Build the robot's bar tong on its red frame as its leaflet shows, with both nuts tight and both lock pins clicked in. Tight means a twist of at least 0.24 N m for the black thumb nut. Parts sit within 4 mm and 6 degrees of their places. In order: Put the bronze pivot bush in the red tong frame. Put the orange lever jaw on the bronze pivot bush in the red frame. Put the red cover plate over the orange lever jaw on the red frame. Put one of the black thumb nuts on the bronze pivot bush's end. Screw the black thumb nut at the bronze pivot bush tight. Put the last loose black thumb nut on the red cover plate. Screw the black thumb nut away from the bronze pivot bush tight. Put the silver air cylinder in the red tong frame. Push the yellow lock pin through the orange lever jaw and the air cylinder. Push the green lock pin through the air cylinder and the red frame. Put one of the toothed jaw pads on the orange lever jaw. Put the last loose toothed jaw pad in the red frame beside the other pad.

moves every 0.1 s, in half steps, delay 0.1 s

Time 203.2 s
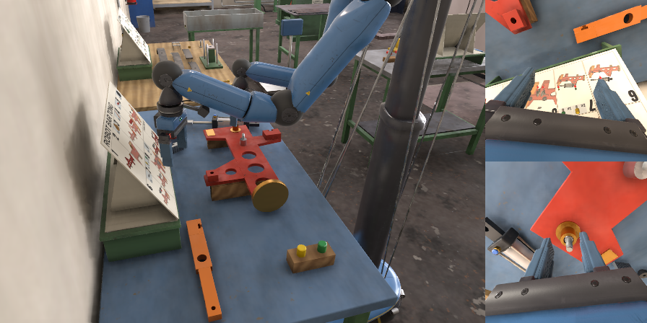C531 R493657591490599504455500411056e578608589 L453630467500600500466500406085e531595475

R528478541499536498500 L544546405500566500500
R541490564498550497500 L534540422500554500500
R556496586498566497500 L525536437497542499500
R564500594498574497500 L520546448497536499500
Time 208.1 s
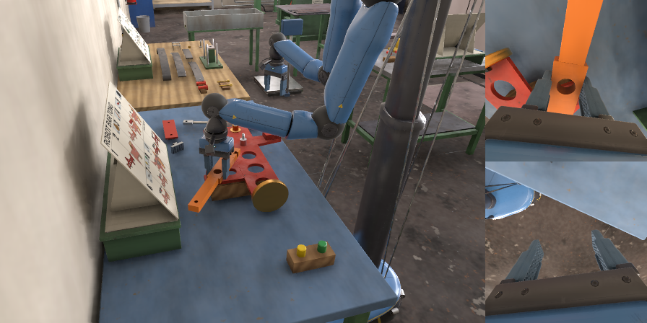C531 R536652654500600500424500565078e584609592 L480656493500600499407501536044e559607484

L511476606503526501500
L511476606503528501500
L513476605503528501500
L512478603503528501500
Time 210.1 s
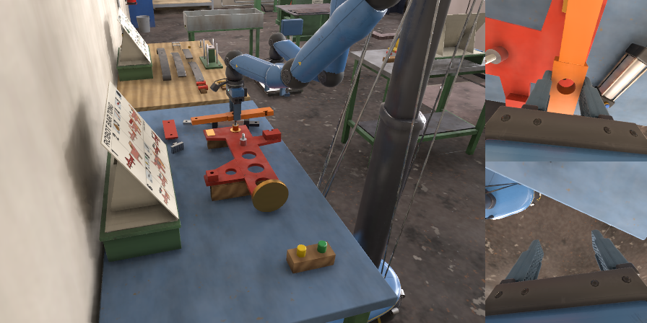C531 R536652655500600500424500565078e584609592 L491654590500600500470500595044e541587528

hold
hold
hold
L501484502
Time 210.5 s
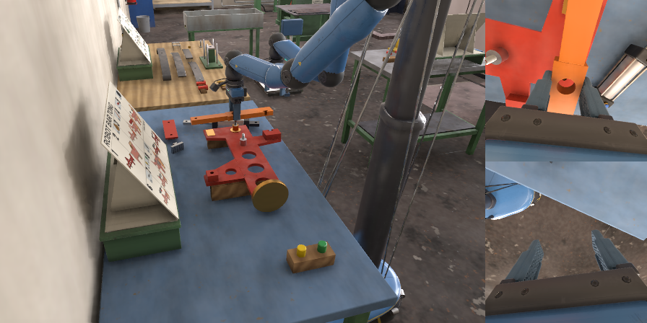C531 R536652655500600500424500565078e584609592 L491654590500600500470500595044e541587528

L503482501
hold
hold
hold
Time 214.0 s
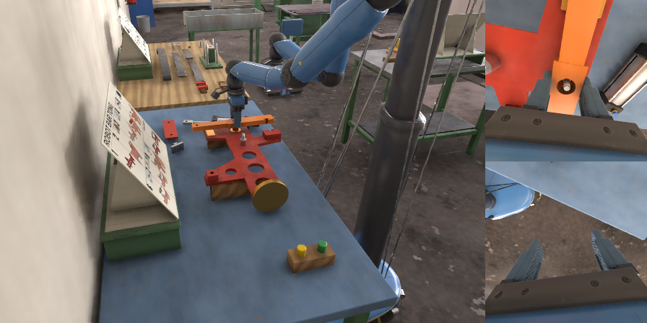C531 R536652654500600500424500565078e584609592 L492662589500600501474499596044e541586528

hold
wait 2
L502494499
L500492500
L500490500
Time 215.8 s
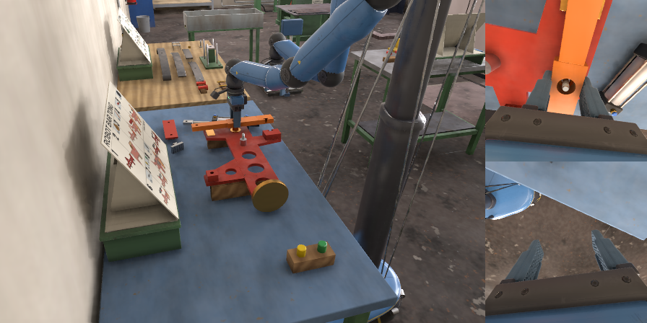C531 R536652654500600500424500565078e584609592 L491662589500600500474500596044e541586528

L506488501
L503488501
L501490502498500501500
L500492500
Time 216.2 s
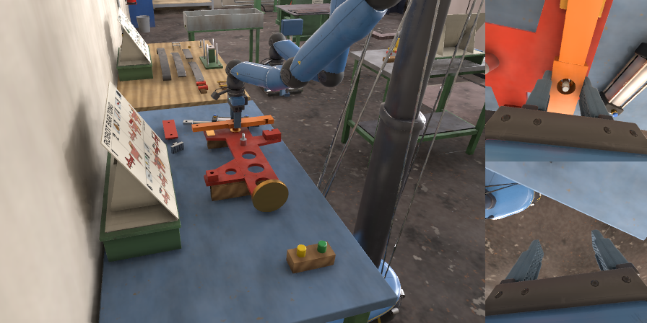C531 R536652654500600500424500565078e584609592 L492663589499600499474501596044e541585529

L500492500
L502492499500500500500
L502492499498500501500
L502492499
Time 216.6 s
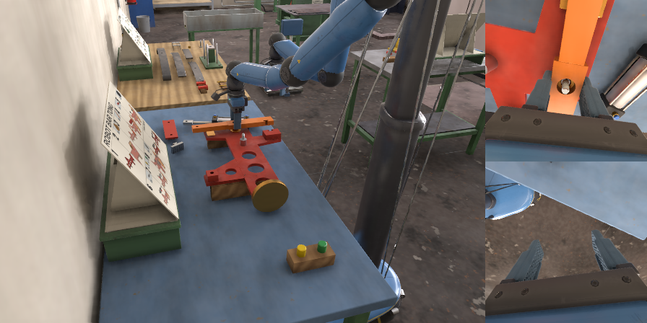C531 R536652655500600500424500565078e584609592 L492664589499600498474501596044e541585529

L503492501
L503492501499500498500
L502492499497500499500
L500492500
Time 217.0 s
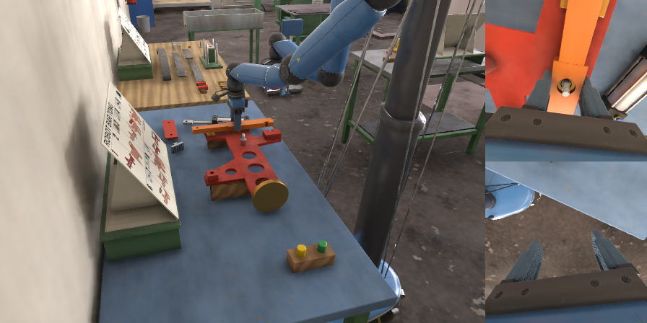C531 R536652654500600500424500565078e584609592 L492665589499600497474503596044e540584531

L503492501
L503492501500500500500
L502492499
L502492499498500501500
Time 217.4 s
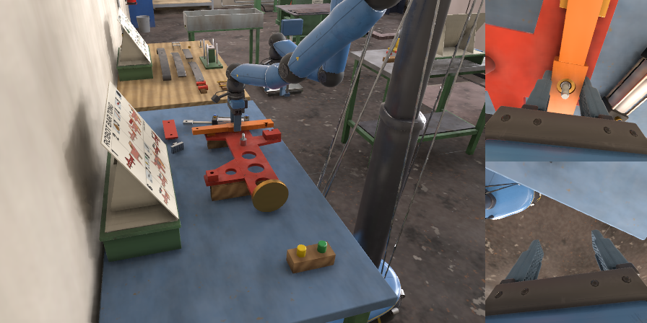C531 R536652655500600500424500565078e584609592 L492667589499600497474503596044e539583531

L500492500
L501494502
L502496499
L502496499497500499500
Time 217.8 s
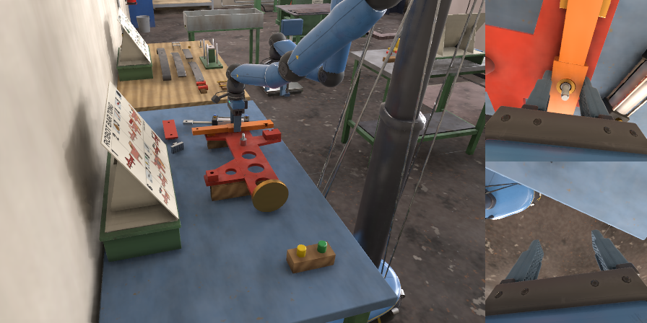C531 R536652654500600500424500565078e584609592 L492667589499600496474503596044e539582532

hold
L503494498
L503492498
L503492498499500498500
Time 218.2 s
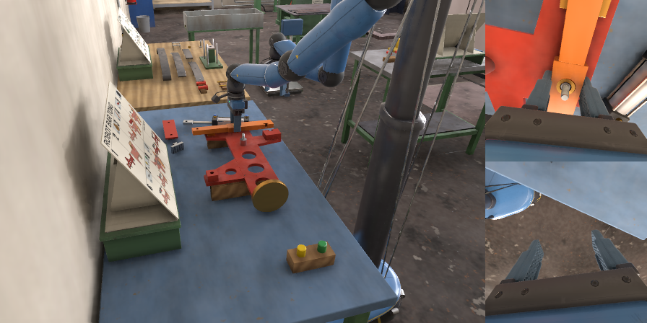C531 R536652655500600500424500565078e584609592 L492667589499600496474504596044e539582532

L502486499500500500500
hold
hold
hold
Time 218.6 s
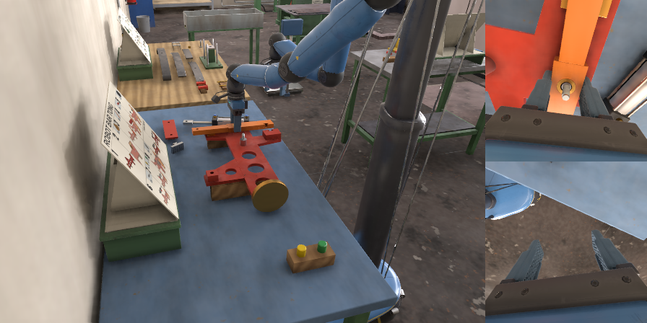C531 R536652654500600500424500565078e584609592 L492667589499600496474504596044e539583532

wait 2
L501488502
L503500501500500500516
L503502501
hold
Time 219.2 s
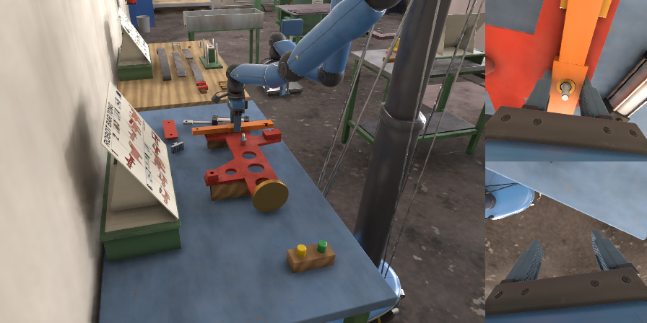C531 R536652654500600500424500565078e584609592 L492667589499600496474504596044e539581532

hold
hold
hold
hold
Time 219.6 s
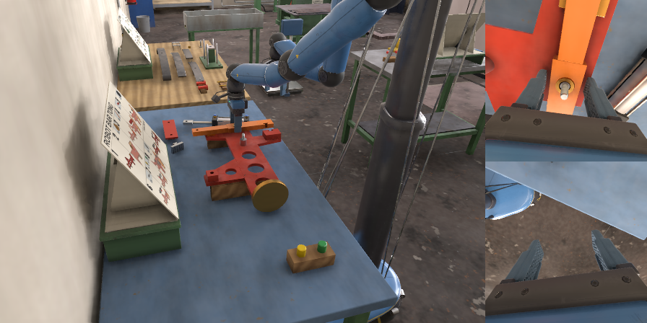C531 R536652654500600500424500565078e584609592 L492667589499600496474504596060e539581533

hold
hold
hold
hold
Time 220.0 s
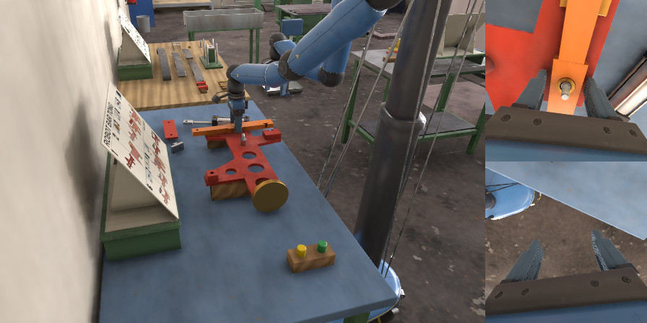C531 R536652654500600500424500565078e584609592 L492667589499600496474504596060e539581532

hold
hold
L499500498
L501502497
hold
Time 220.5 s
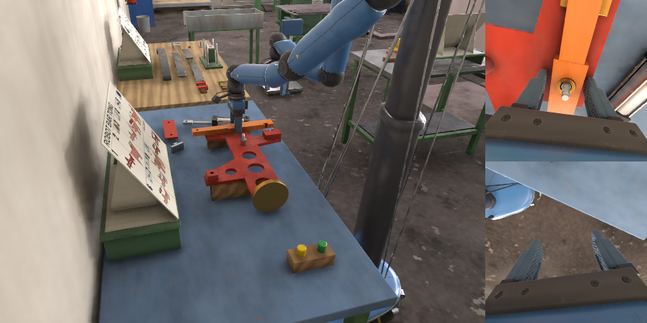C531 R536652654500600500424500565078e584609592 L492667589499600495474504596060e539581532

hold
hold
L499476498
L498454494500498500486
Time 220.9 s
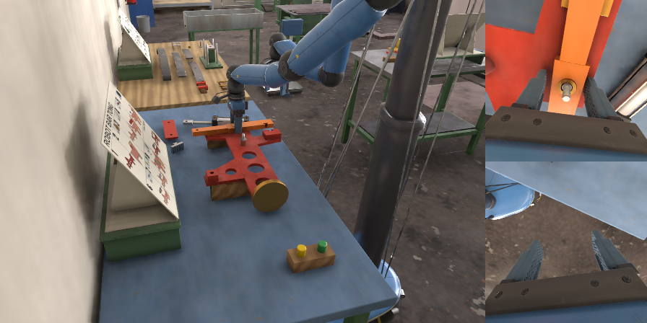C531 R536652654500600500424500565078e584609592 L492665589499600495474504596060e539583531

L500444478501494502500
L504444459500488500500
L505456446500484500500
L503472437500482500500
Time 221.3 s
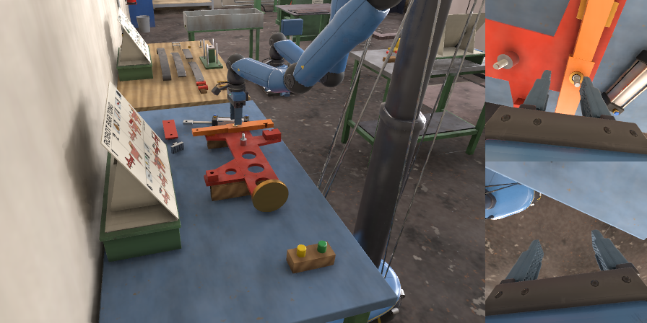C531 R536652654500600500424500565078e584609592 L492654581498600496466503594046e544591522

L503486418501476497500
L504494398501468497500
L506500385500464500500
L508502376500464500500
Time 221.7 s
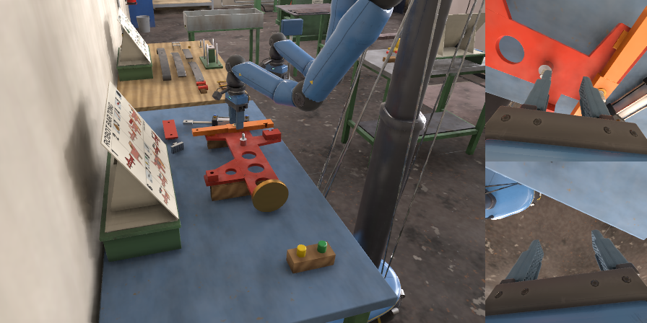C531 R536652654500600500424500565078e584609592 L493652560500600497446502584046e551601507

L507502375500462500500
L508500376500462500500
L506500377500462500500
L503500377500462500500
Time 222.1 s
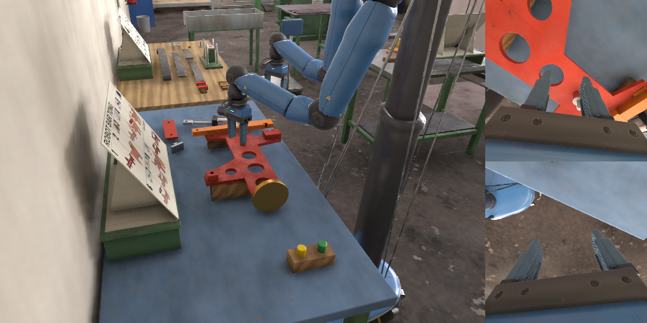C531 R536652654500600500424500565078e584609592 L495652533500600499424501565046e561606492

R500500500 L503500377500462500500
L503500377500462500500
L506500377498462501500
L508500376498462501500
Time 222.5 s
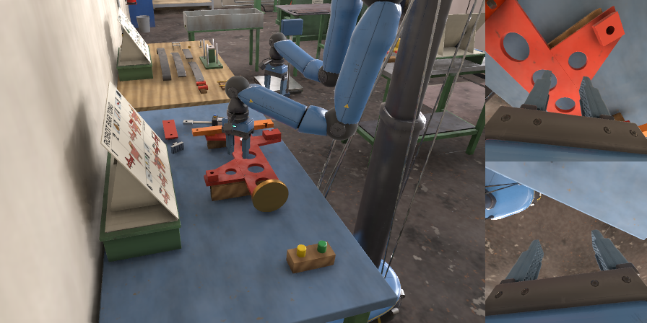C531 R536652654500600500424500565078e584609592 L496652506500600500409501541046e570608484

L508500376500462500500
L508502376500462500500
L507502379498462501500
L506500385498464501500
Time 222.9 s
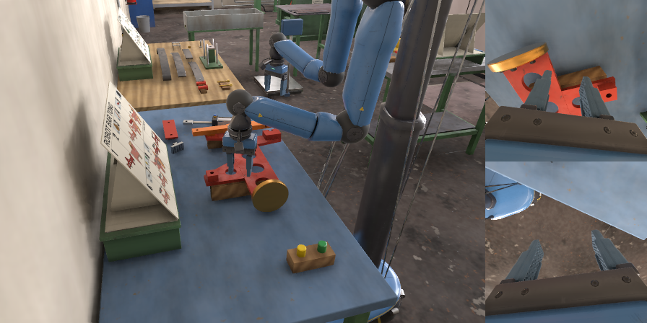C531 R536652654500600500424500565078e584609592 L498652479500600501401500513046e576609481

L504500406498470501500
L501502434498480501500
L501502466497490499500
hold
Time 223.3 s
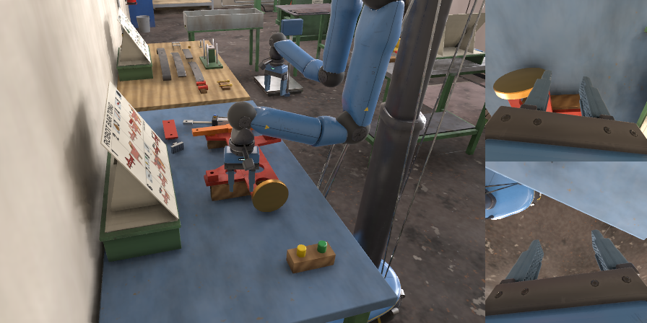C531 R536652654500600500424500565078e584609592 L498653464500600500400500497046e575609480

hold
hold
hold
B499498504
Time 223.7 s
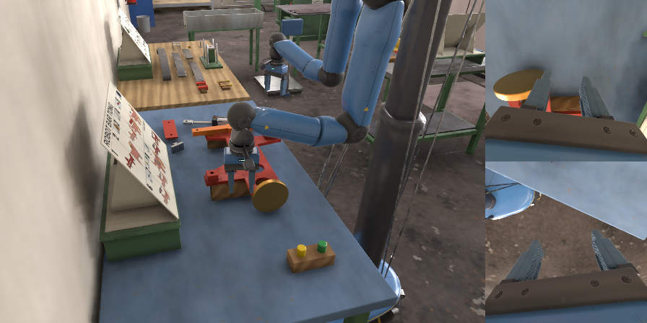C531 R536652654500600500424500565078e584609592 L498653464500600500400500497046e575609480

B498493512
L500498500 B497488520
B495483528
B494479536
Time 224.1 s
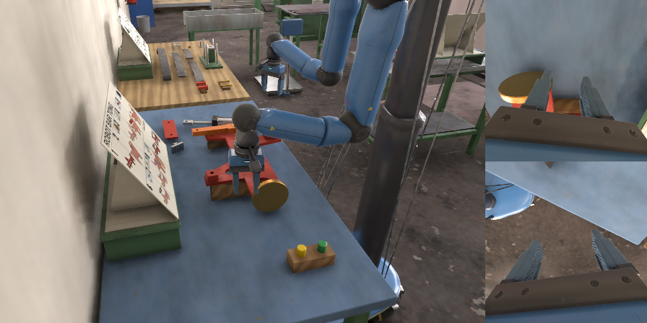C531 R531652654500600500421500561078e582609595 L504653462500600500400500491046e580609483

B493474543
B493470550
B492467557
B491464562
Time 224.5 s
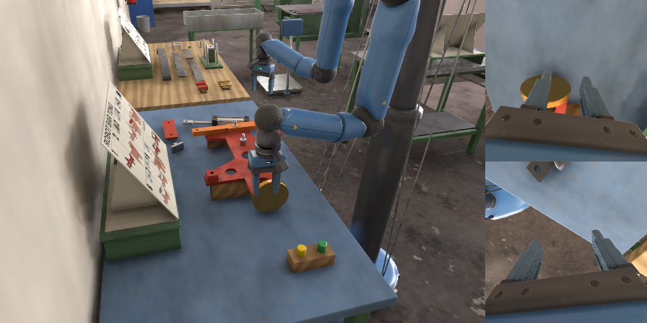C531 R517652655500600500412500548078e577609604 L520652461500600500403500476046e591609493

B490461567
B490458572
B490456575
B490454578
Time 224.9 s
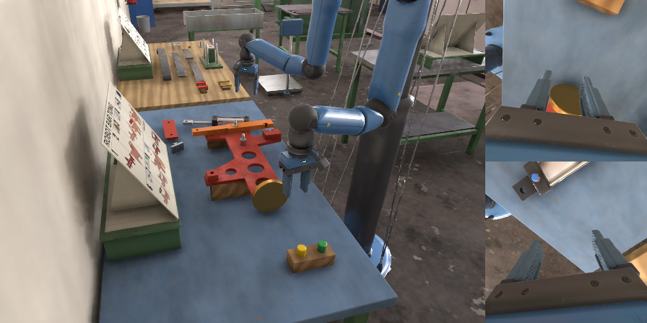C531 R498652652500600500404500527078e567609616 L543652463500600500411500455046e605609510

L498500501 B489453579
B489453580
B490453580
B490454579
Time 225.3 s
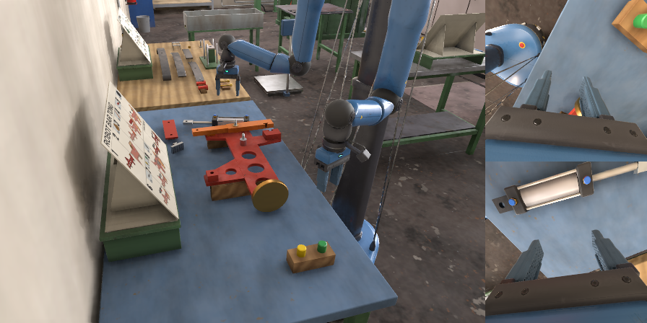C531 R477652643500600500400500503078e553609625 L568652472500600500425500434046e616609533

B489455577
B490456575
B490458572
B490461567
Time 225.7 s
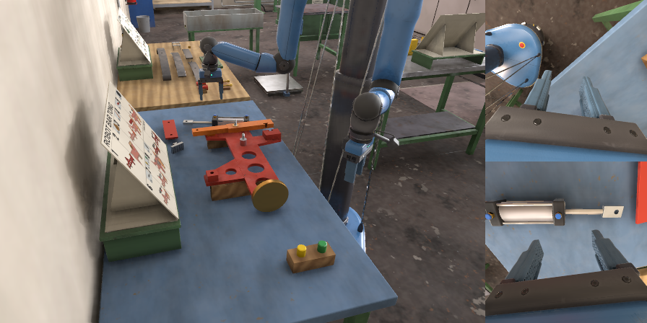C531 R460652631500600500402500479078e538609631 L588652485500600500442500419046e621609556

B491464562
B492467556
B493471550
B493475543
